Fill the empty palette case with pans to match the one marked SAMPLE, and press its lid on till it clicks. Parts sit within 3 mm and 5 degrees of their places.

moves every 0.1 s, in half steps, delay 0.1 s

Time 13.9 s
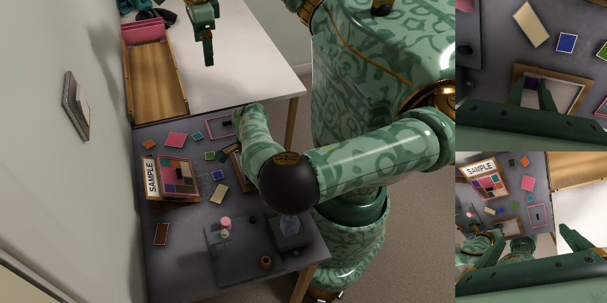C549 R480610428500600499473500596110e497569497 L508682382500600499474501597028e519597316

L502500500500500500540
L502500498500500500522
hold
L498486496
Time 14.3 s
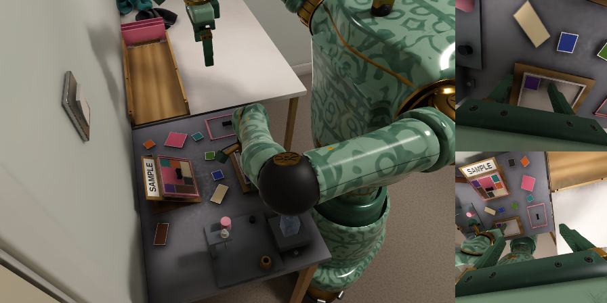C549 R480610428500600500473500596110e497569497 L508682382500600499475501597071e519597316

L496464490500502500500
L481452469500506500500
L460458441500510500500
L443472420500512500500
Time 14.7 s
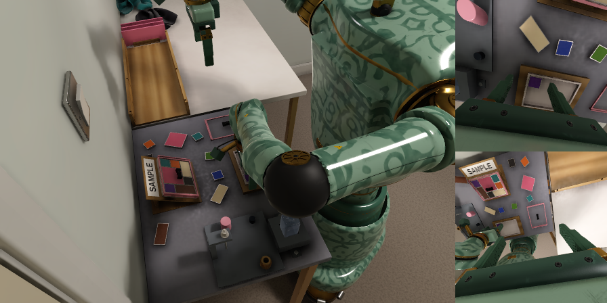C549 R481610428500600499473500596110e497569497 L505675377500600499477500597071e521593313

L443488414500512500500
L439496416498512500500
L431500422498512500500
L422500433500514500500
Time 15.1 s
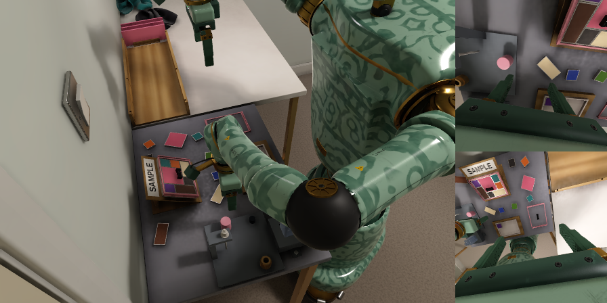C549 R481610428500600499473500596110e497569497 L492673360500600499486501599071e527593301

L412498441500514500500
L406498453498512502500
L403502465498512502500
L401508471498512502500
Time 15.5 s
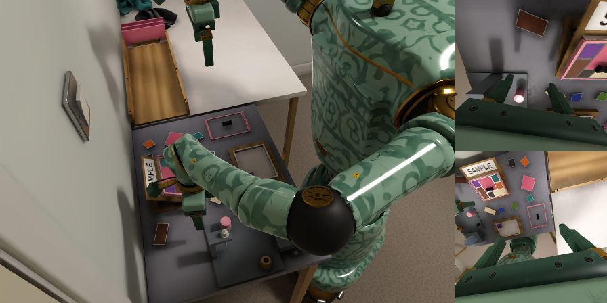C549 R480610428500600500473500596110e497569497 L473673348500600500496500600071e527597301

L401512473498514502500
L419522479500512502500
L450534488
L476532495498504504500
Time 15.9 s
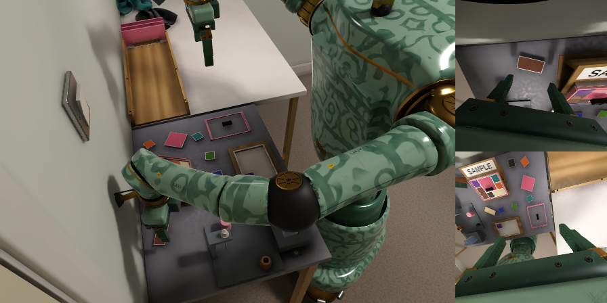C549 R480610428500600500473500596110e497569497 L455677343501600500505500600071e520605313

L492516500
hold
hold
hold
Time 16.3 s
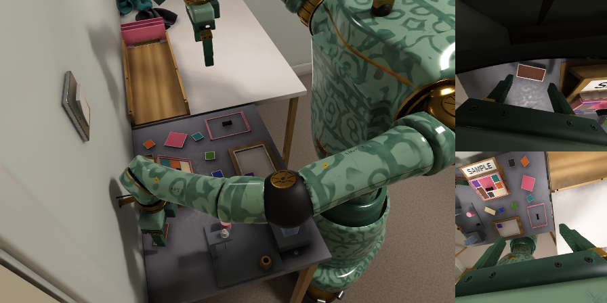C549 R481610428500600500473500596110e497569497 L453680342499600499506501600071e519608317

L494510498500498500500
L490522496
L494526498500498500500
L500524498
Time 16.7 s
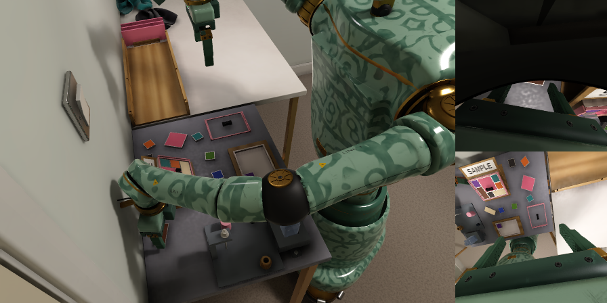C549 R480610428500600500473500596110e497569497 L452683342500600499505501600071e519610319

L502514500
hold
hold
L500500500500500500479
hold
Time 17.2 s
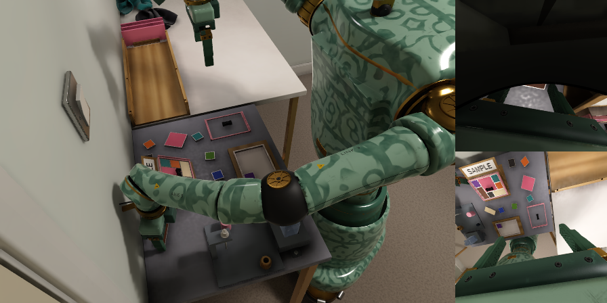C549 R480610428500600500473500596110e497569497 L452686342500600499505501600071e519612320

hold
L502498502
L502494502
L504472502500506500500
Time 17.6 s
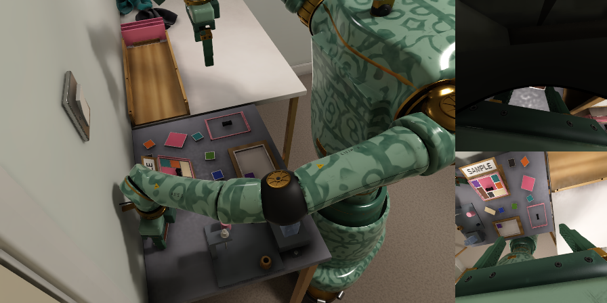C549 R480610428500600500473500596110e497569497 L452686342500600499505501600058e519612320

L510450506500514500490
L531442519500524500500
L553448534500532500500
L567462544500538498500
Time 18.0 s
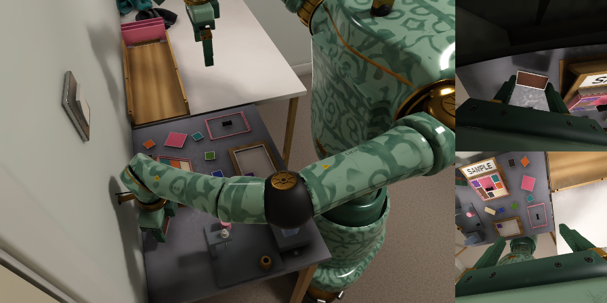C549 R480610428500600499473500596110e497569497 L454678344499600499515501599058e520607315

L574480550502540498500
L578490553502540498500e513482474
L580496551500540498500
L582498553500540498500
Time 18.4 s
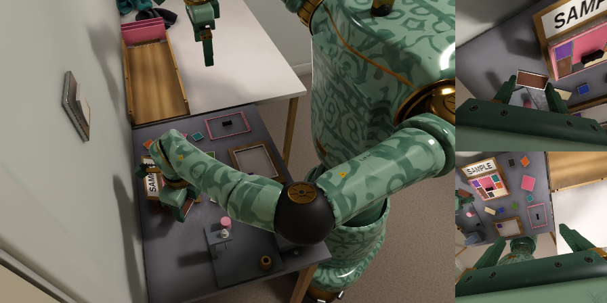C549 R480610428500600499473500596110e497569497 L469672353498600500542501591058e524602307

L582498553500538498500
L582498551500538498500
L584500551500540498500
L584500549502540498500
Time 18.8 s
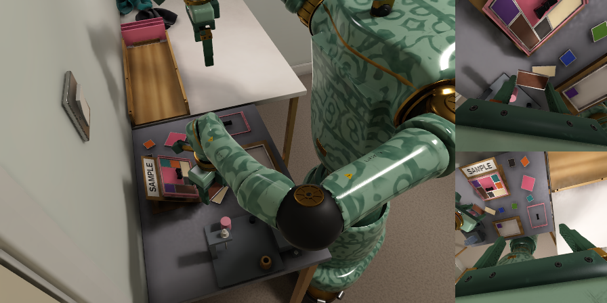C549 R480610428500600499473500596110e497569497 L487672364498600499566502575058e525600304

L584498549502540498500
L584500549500540498500
L582504549500538498500
L580508549500538498500
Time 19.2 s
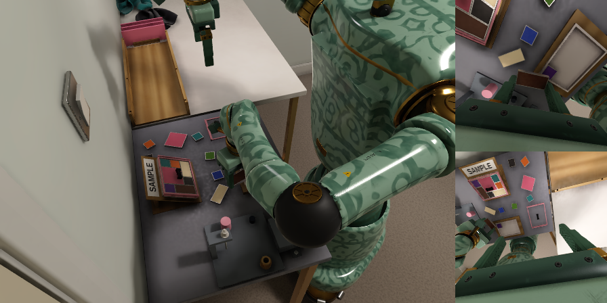C549 R481610428500600500473500596110e497569497 L505672374499600500585501553058e524600306

L578516547500538500500
L555526534500528500500
L533534519502518498500
L512524508502510498500
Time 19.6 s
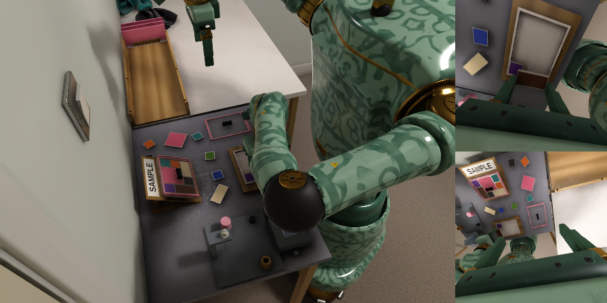C549 R481610428500600500473500596110e497569497 L520676383498600500595502530058e521603312

L504508502
hold
hold
L498506500
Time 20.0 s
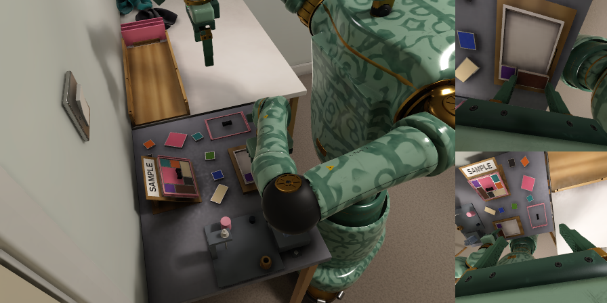C549 R481610428500600500473500596110e497569497 L521679384499600501597500525058e521606313

L496514498
L498512498
hold
L498500500
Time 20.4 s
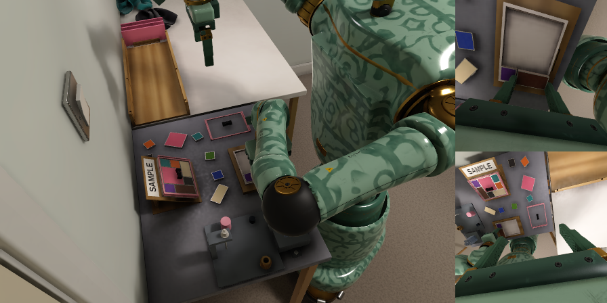C549 R480610428500600500473500596110e497569497 L521681383500600501597500526058e521607313

L494500498
L496502498
L498502498
L502502498
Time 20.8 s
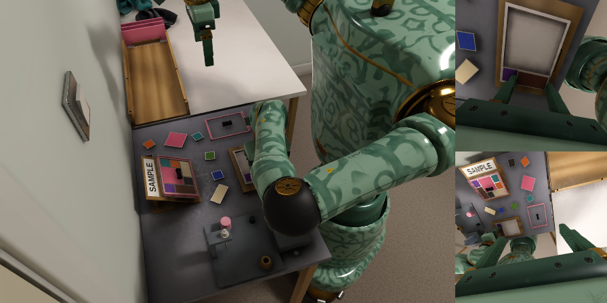C549 R480610428500600499473500596110e497569497 L520681383499600501597500526058e521608313

L502502496
hold
hold
hold
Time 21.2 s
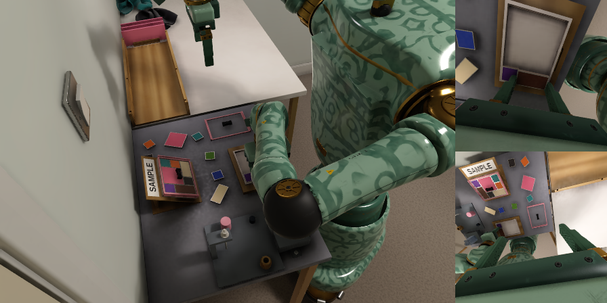C549 R480610428500600500473500596110e497569497 L520682383499600501597500526058e521608312

R502500500500500500461 L502498500500500500514
L502498500500500500512
hold
R500498500
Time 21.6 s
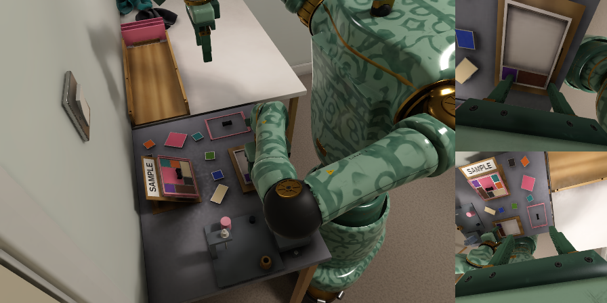C549 R481610428500600500473500596071e497569497 L520682383500600501597500526070e521608312

R496510498500502500500 L500484498
R488532496500506500500 L500458496e502472494
R476558495500512500500 L500430486e507450482
R464578493500516500500 L503412472e517434469
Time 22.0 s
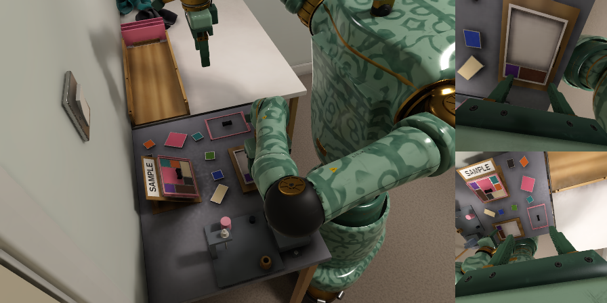C549 R479614428500600500476500597071e496571497 L520676382499600501597500526070e521605311

R458588491500518500500 L506416446e534436445
R460590489500520502500 L509442416e557458418
R460592489500520502500 L513466396e575480405
R462592489500520502500 L516482389498500500500e587496405
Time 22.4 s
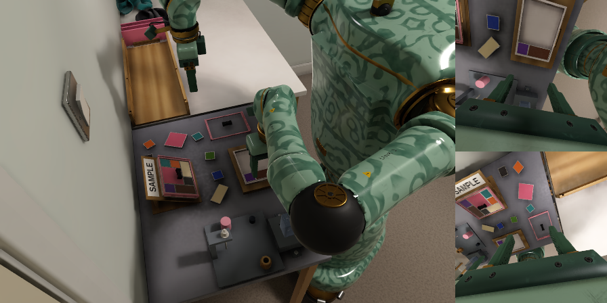C549 R470633426500600500489500599071e491580495 L521661368499600501597501526070e529593300

R460592491498520500500 L516490389
R458590493498518502500 L514494387
R458592493500518502500 L514496385
R460590491500518502500 L514498385
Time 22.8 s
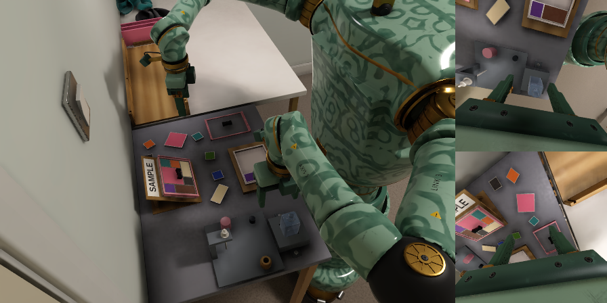C549 R461653424500600500503500600071e488591492 L523659345499600501597501526070e549594280

R460590491500520502500 L514496385
R464590493498520502500 L514494387
R470584495498516502500 L513494398
R482566497500510500500 L511494420
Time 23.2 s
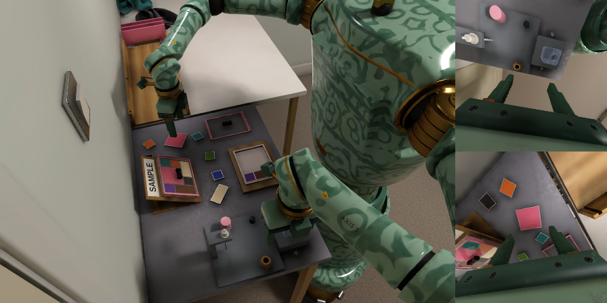C549 R453672423500600500517500598071e485601486 L526658321499600501597501526070e573596270

R492540500500506502500 L508496450
R498518500
hold
hold
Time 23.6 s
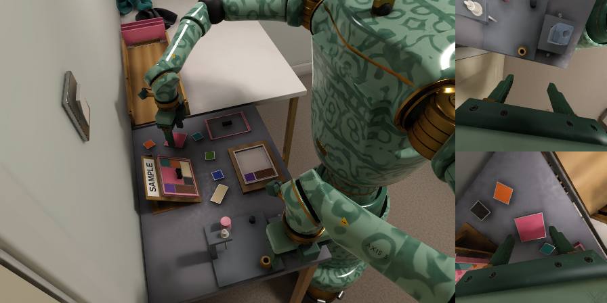C549 R451680422499600500521500598071e485607484 L527657313499600500597501526070e584598268

hold
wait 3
R502496502
hold
R500498500
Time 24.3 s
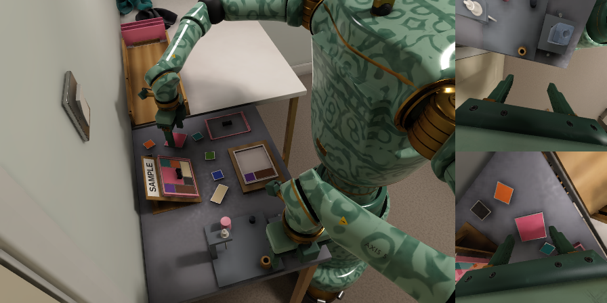C549 R451680422499600500521500598071e485607484 L527657313499600500597501526070e583598268

hold
R500502500
R496512504
R492522506
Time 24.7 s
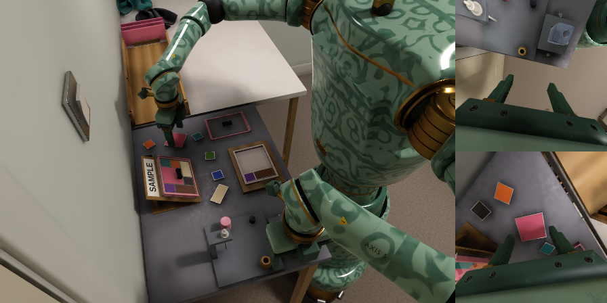C549 R451680422499600500521500598071e485607484 L527657313499600500597501526070e583598268

R492524504
R496520502500502500500
R500514500
hold
